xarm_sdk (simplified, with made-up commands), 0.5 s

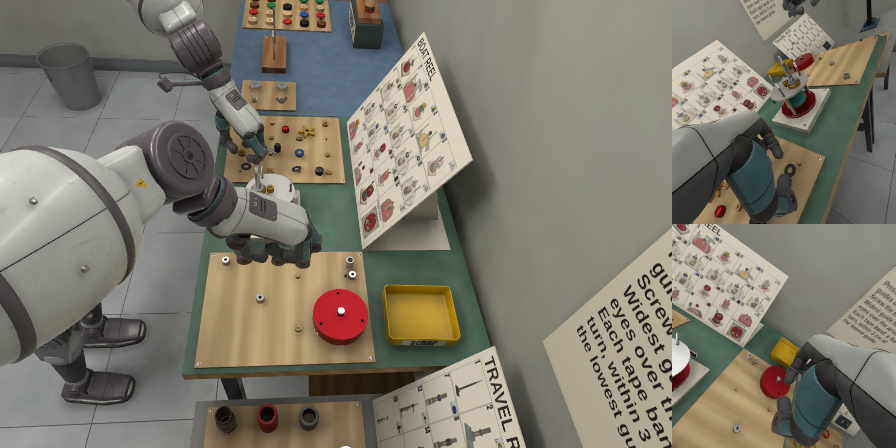R 623 -235 168, 0 0 -100, 100 -1 0, 12, tips 24 35 133, 26 81 135, 9 54 93. L 537 154 28, -1 0 -100, -82 58 0, 15, tips 24 -33 134, 26 -83 135, 9 -54 93. Base. Camera 643 -603 728, 11 62 -78, 99 -7 8
right.set_servo_cartesian([623.3, -234.9, 168.1, 179.9, 0.1, 89.5])
right.set_gripper_position(84)
right.move_thumb(24.3, 35.4, 133.2)
right.move_index(25.8, 80.6, 135.3)
right.move_middle(8.7, 54.4, 92.8)
left.set_servo_cartesian([537.2, 153.6, 27.9, 179.7, -0.1, -125.4])
left.set_gripper_position(109)
left.move_thumb(24.4, -33.1, 133.5)
left.move_index(25.7, -83.3, 135.3)
left.move_middle(8.5, -54.4, 92.5)
base.move(0.0, 0.0, 0.0)

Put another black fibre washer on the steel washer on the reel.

right.set_servo_cartesian([622.9, -235.0, 168.2, 179.9, 0.1, 89.5])
right.set_gripper_position(87)
right.move_thumb(24.4, 35.5, 133.2)
right.move_index(25.7, 80.6, 135.2)
right.move_middle(8.7, 54.5, 92.9)
left.set_servo_cartesian([541.6, 153.4, 9.4, 179.8, -0.1, -125.4])
left.set_gripper_position(111)
left.move_thumb(24.5, -32.9, 133.5)
left.move_index(25.8, -83.4, 135.2)
left.move_middle(8.5, -54.5, 92.6)
